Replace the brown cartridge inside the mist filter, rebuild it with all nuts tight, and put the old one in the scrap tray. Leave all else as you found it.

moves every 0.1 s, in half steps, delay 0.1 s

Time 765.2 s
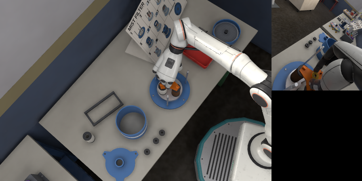C571 R510827368497600500451498413010t521544676i522588678m510564589r486561580l469560572e588739324

Rt500498500i500502500
Rt500498500i499502500
hold
Rm500500503r500499502l500499502
Ri500501500m500496506r500500505l500500504
Rm499500508r500498505l500498505
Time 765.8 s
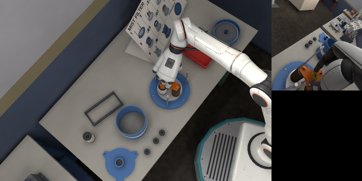C571 R510827368497600500451498413014t521542676i521591678m510564591r486560581l469559573e588739324

Rm499497508r500497509l501497508
Rm499501510
Rr500499507l500500504
Rr500500503l500500503
Rm500501502r500500503
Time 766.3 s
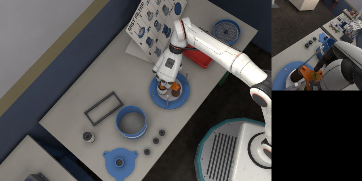C571 R510827368497600500451498413014t521542676i522592678m509562604r486557592l469557582e588739324

hold
Rm500500501l501499501
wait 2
R501498498500508500500
R501498498500526500500
R502498499500536500500
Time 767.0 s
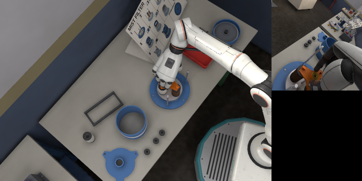C571 R510827368498600500443498418014t521542676i522592678m509562605r486557594l470555585e590738323

R502498499499540502500
R502498499499540502500
R502498499499538502500
R502498499499538502500
R502498499500538500500
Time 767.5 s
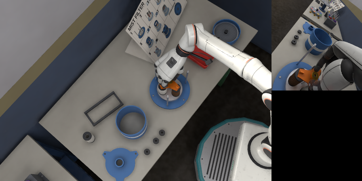C571 R510827368498600499417498444014t521542676i522592678m509562605r486557594l470555585e597733316

R502498499502538501500
R502498499501538502500
R502496499499538502500
R502498499500538500500
R502498499502538501500
